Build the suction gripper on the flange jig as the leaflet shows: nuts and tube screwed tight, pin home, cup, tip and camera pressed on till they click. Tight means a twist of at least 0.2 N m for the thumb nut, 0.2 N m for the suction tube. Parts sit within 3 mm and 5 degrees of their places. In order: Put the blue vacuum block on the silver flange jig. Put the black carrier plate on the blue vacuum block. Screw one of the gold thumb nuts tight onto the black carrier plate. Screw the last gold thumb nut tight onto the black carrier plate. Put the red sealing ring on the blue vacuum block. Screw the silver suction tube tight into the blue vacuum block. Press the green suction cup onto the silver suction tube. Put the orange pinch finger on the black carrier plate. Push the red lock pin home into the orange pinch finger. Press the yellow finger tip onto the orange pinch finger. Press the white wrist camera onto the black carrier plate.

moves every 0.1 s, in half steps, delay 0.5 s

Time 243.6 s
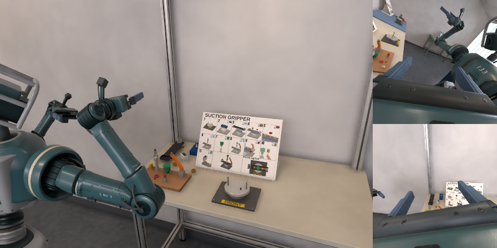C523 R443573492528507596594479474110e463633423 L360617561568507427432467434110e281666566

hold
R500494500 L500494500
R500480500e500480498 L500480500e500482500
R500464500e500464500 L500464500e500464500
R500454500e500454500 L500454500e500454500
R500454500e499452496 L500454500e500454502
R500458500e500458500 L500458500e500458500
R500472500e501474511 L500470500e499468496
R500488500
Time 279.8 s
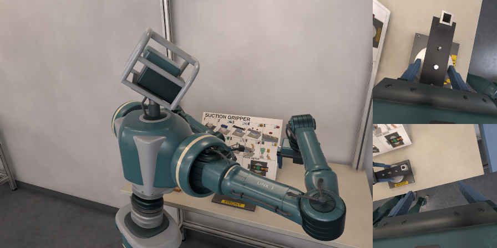C523 R590636459517592535590500456110e565606369 L547686516541590482460500408067e475624580

L500462502
L500478500
hold
hold
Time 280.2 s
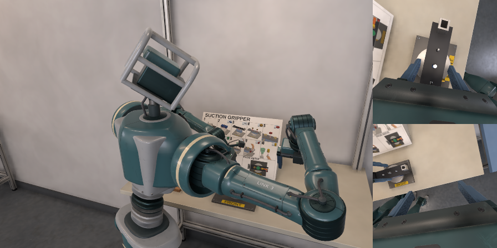C523 R590636459517592535590500456110e565606369 L547679516541589482460500408067e475621581

hold
B498499500
B493494500
B487486500
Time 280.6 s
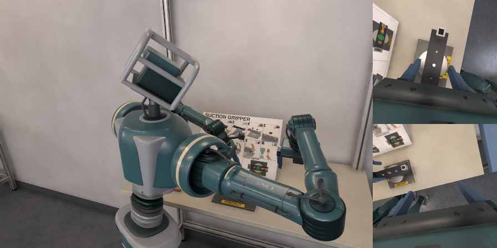C523 R589636459517592535590500456110e565606369 L546671516541589482460500408067e475616582

B481479499
B475473499
B471469499
B469467500
B468466499
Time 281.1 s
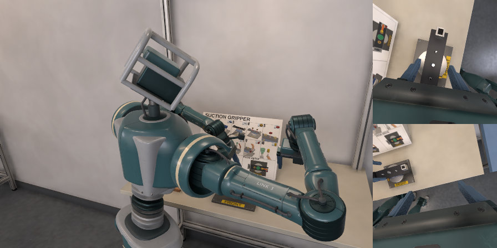C523 R589636458517592535590500456110e564606368 L546672515541589482460500408067e475616580

B469467499
B471469499
B475473500
B480479500
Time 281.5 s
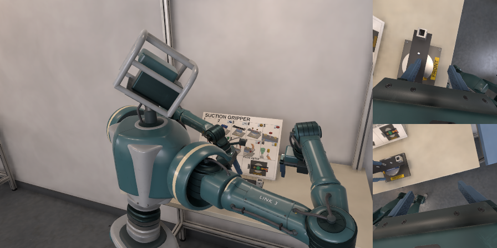C523 R587636443518592535590500456110e563606353 L545672500541589482460500408067e473616566

B486486500
B493493500
hold
L501500502
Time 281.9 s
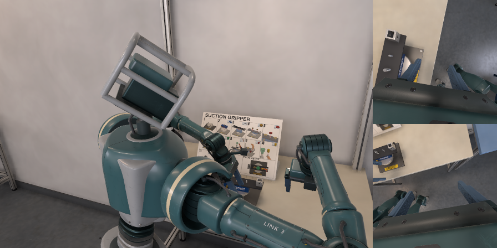C523 R585636423518592535590500455110e560606333 L542671480541589482460500408067e471616547

hold
hold
hold
hold
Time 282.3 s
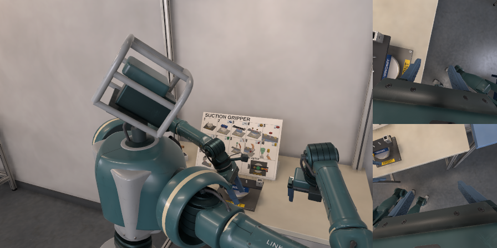C523 R584636414518592535590500455110e558606324 L541671471541589482460500408067e470616537

L499500504500498502478
L489496526497486505500
L478492554491472510500
L464490584487458517500
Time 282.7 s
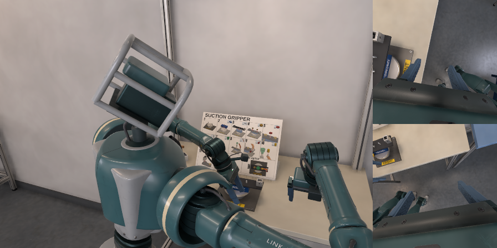C523 R584636414518592535590500455110e559606325 L541671472541589482460500408067e470616538

L455490602486448521500
L452492614486442523500
L452496616486442523500e420482521
L452500616488442524500
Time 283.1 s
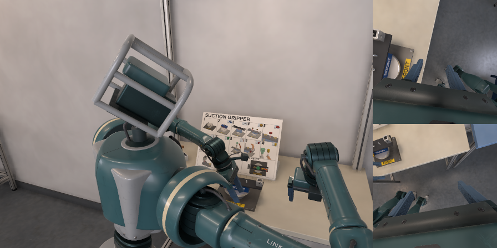C523 R584636414518592535590500455110e559606324 L541671472540590482461499408057e468616538

L450504615492440523500
L450512615493440521500
L452518616495442519500
L452526616497444520500
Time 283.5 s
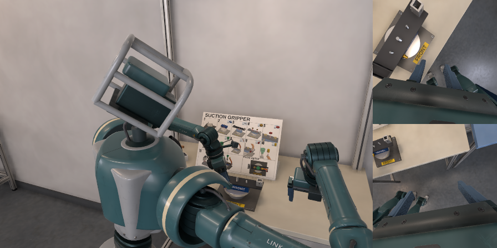C523 R584636414518592535590500456110e559606324 L531669494533593486500486401045e452614545

L453530612497444518500
L451536609499444518500e471500499
L451540609500446516500e480498499
L454542606502448515500
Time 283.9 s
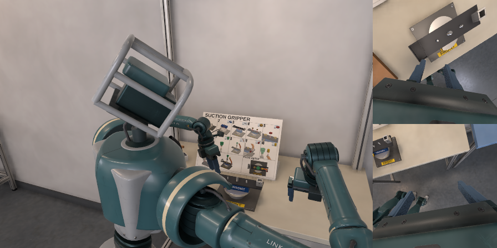C523 R584636414518592535590500455110e559606324 L521670518523597491544481412045e437612547

L458542601503450513500
L462542589503456511500
L468542576504462509500
L479542548504476507500
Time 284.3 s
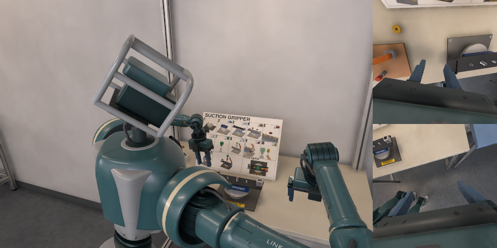C523 R584636414518592535590500455110e559606324 L510676542513599495578487439045e429612547

L490542522503488505500
L499526506
hold
L500500500
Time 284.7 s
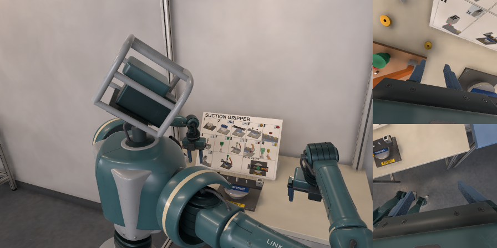C523 R584636414518592535590500455110e559606324 L501685564504600498596496471045e428614546

hold
L500500500
hold
hold
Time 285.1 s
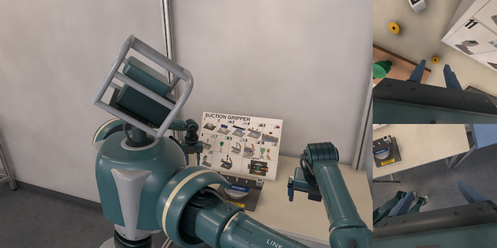C523 R584636414518592535590500455110e559606324 L497693570500600500599500483045e430617546

L502514500
L502530500500500498500
L500540498
L500538498
L500532498
L500522500
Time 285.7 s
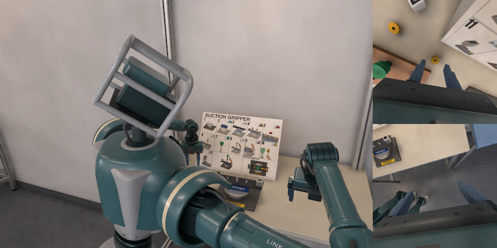C523 R584636414518592535590500455110e559606324 L497693570500600500599500483045e430617546

L500512500
hold
hold
L500500500500500500460
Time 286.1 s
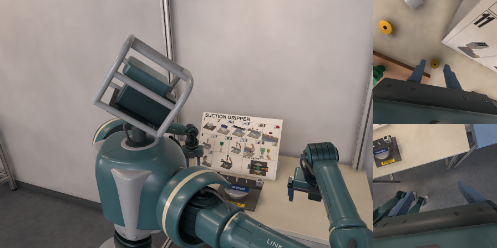C523 R584636414518592535590500455110e559606324 L498700570501600500599499483045e431619546

L500500500500500500460
L500500500500500500460
L500500500500500500463
hold
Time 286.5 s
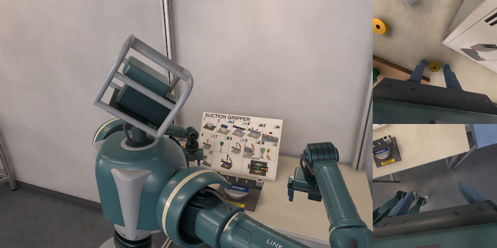C523 R584636414518592535590500455110e559606324 L498703570501600500599499483045e432621546

hold
hold
hold
hold
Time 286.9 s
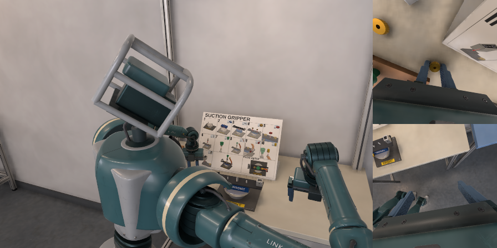C523 R584636414518592535590500455110e559606324 L498703570501600501599499483027e432621546

hold
L500482500
L500464500
L508448494500496500500
L519440482500494500500
L539438461500488500500e515474504
L557438440500480500500
L568440429500476502500
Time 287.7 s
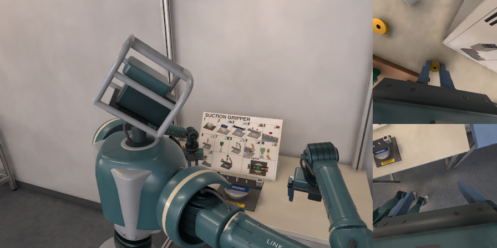C523 R584636414518592535590500455110e559606324 L498702570501600500599499483023e432620546

L570442427498474501500
L575448426498470500500
L576454422500466500500
L576460421500464500500
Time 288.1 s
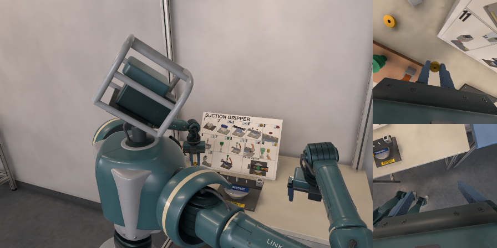C523 R584636414518592535590500455110e559606324 L502690566502600501599499488023e431616546

L579466419500462500500
L579476419498458500500e585488476
L579484417499454498500
L579492419500452498500
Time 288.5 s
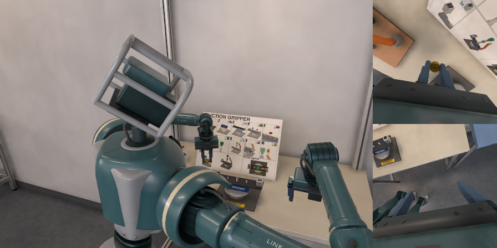C523 R584636414518592535590500455110e559606324 L517678551501600500600499508023e442613546

L579498419500452500500
L570504427500454500500
L559512439500460498500
L537524462500474498500
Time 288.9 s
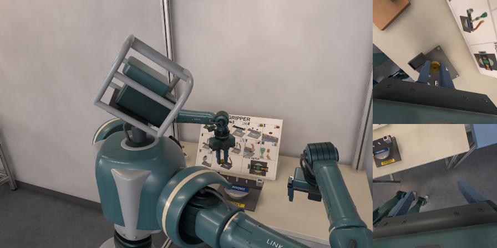C523 R584636414518592535590500455110e559607324 L534671534501600500594499535023e459611543

L517532482498488500500
L505524495498496500500
hold
L500500500
